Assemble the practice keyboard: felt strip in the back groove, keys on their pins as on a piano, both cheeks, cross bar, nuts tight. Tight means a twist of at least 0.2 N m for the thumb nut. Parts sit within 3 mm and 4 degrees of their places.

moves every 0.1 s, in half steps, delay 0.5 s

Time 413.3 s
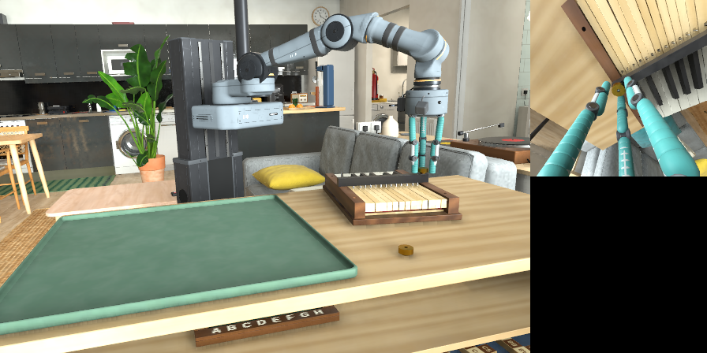C512 R603548502500600501403500474033e554459532

hold
hold
hold
hold
R499500499500500500490
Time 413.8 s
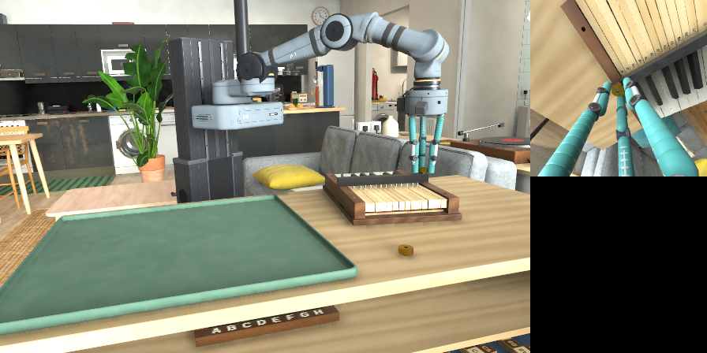C512 R603548502500600501403500474026e554459532

R499500499500512500500
R499500499500532500500e498508496
R500500497500552500500
R500500497500568500500
R500498497500578500500
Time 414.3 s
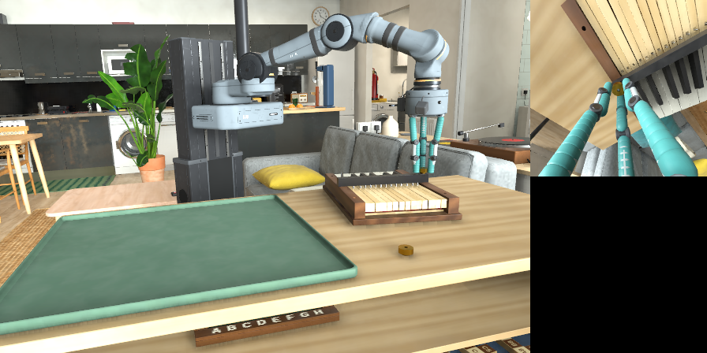C512 R603548502500600501403500474025e554459532

R500498497500582500500
R500498497500574500500
R500500497500556500500
R500500497500534500500
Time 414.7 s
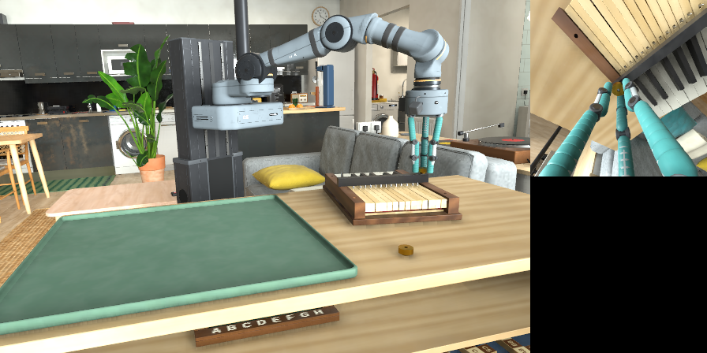C512 R603548502500600501400500503025e554460532

R500500497500516500500
hold
hold
R500500497500520500500
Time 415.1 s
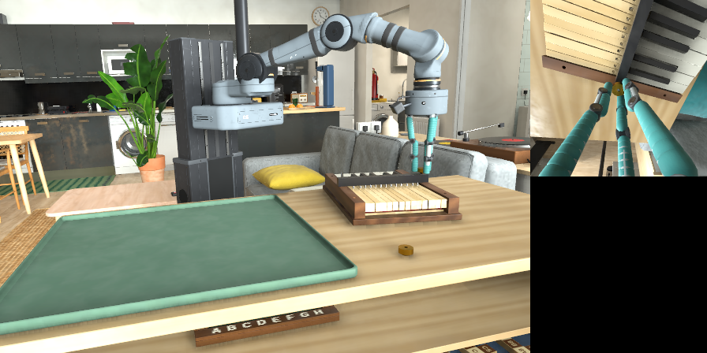C512 R603548502500600500414500552025e554459532

R500500497500544500500
R499498499500562500500
R499498499500574500500
R499498499500580500500
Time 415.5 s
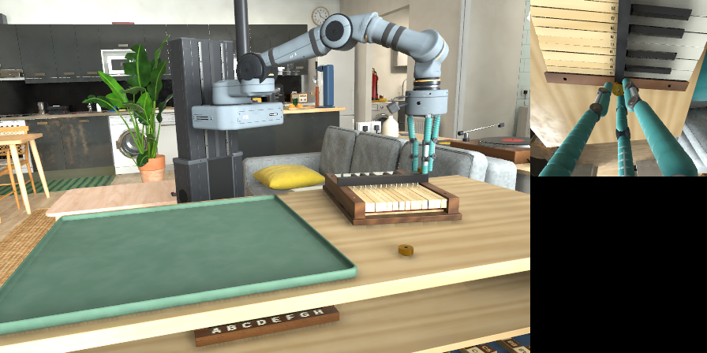C512 R603548502500600500424500565025e554459532

R499500499500580500500
R499500499500564500500
R500500497500546500500
R500500497500524500500
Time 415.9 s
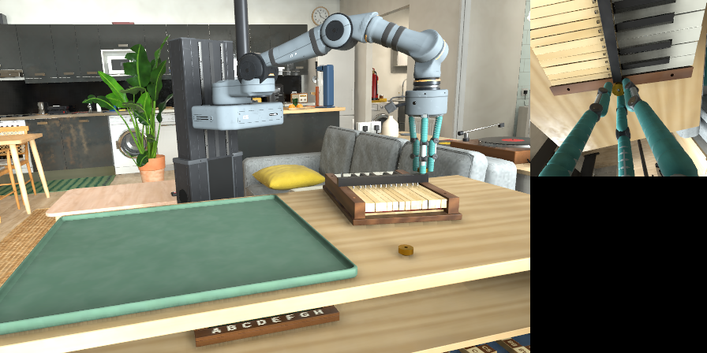C512 R603548502501600500445500584025e554458532

R500498497500508500500
hold
hold
R500500497500520500500
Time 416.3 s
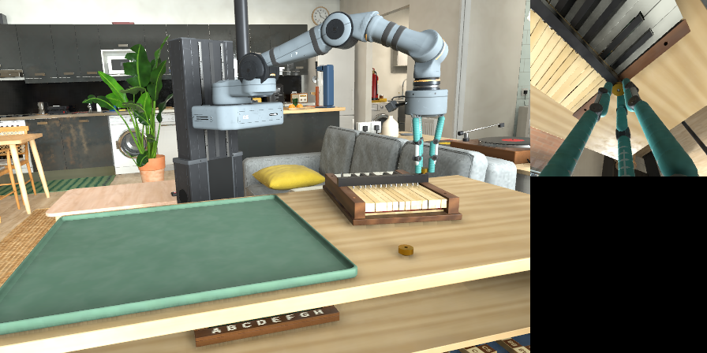C512 R603548502501600500498500600025e555458533

R500500497500542500500
R500498497500562500500e496502496
R500498497500574500500
R500498497500580500500
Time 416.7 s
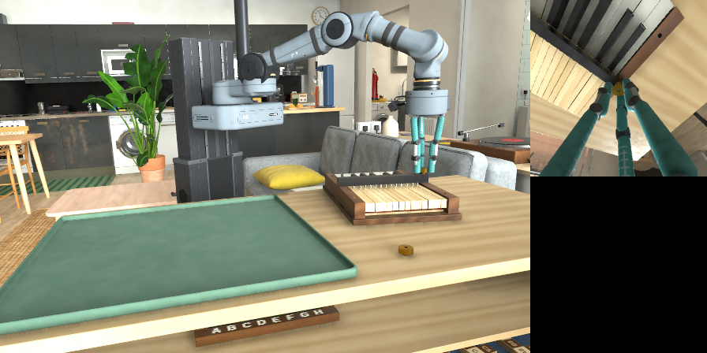C512 R603549502501600500509500600025e555458533

R501498499500578500500
R501498499500566500500
R500498497500546500500
R500498497500524500500
